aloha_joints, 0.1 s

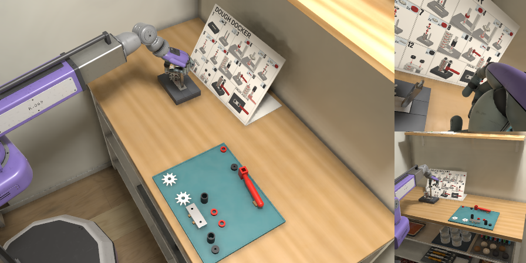R joints 6 94 137 -21 -63 37, 759 -125 170, 0 0 -100, 78 -63 0, 16, tips 17 23 104, 17 72 105, 6 36 86, -9 31 78, -18 32 70. Torso joints 708. Base. Camera 29 -940 1172, 45 44 -78, 70 -71 0
[0.110, 1.640, 0.137, -0.367, -1.102, 0.643, 0.17, 0.017, 0.023, 0.104, 0.017, 0.072, 0.105, 0.006, 0.036, 0.086, -0.009, 0.031, 0.078, -0.018, 0.032, 0.070, 0.708, 0.000, 0.000, 0.000]

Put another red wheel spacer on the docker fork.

[0.147, 1.627, 0.128, -0.444, -1.149, 0.785, 0.17, 0.017, 0.023, 0.104, 0.017, 0.072, 0.105, 0.006, 0.037, 0.086, -0.009, 0.031, 0.078, -0.018, 0.033, 0.071, 0.708, 0.000, 0.000, 0.000]
